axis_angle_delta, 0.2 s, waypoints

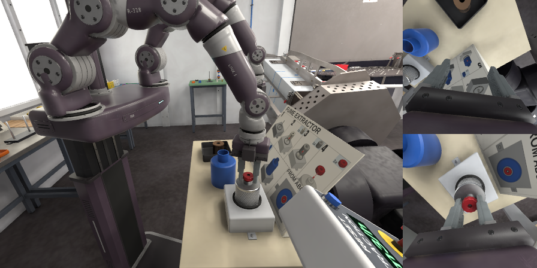R 491 -55 998, -1 0 -100, 100 -4 -1, 31. L 466 268 1093, 0 -1 -100, 48 88 -1, 82. Base. Camera 523 -534 1348, -31 86 -41, 95 32 -4

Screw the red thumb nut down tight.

right position: 0.0 0.0 0.1; rotation: -0.08 0.00 -1.00 0.5; gripper: 5.5
left position: 0.0 0.0 0.0; rotation: -0.99 0.03 -0.16 0.2
base: 0.0 0.0 0.0
